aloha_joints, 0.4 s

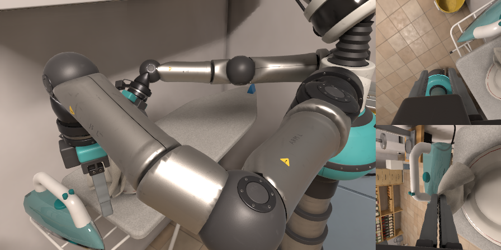R joints 82 -21 -64 25 -86 60 39, 515 280 1048, 9 72 -69, -2 -69 -72, 3. L joints 106 92 -85 98 92 -111 70, 292 473 1098, 1 0 -100, 90 -45 0, 36. Torso joints 278. Camera -26 641 1435, 52 -70 -50, -81 -58 -3
[1.853, 1.597, -1.481, 1.703, 1.609, -1.936, 1.220, 0.45, 1.434, -0.367, -1.120, 0.434, -1.508, 1.054, 0.674, 0.03, 0.278]

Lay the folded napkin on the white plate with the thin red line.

[1.853, 1.598, -1.481, 1.702, 1.609, -1.935, 1.219, 0.45, 1.373, -0.189, -1.291, 0.697, -1.624, 1.161, 0.840, 0.00, 0.278]
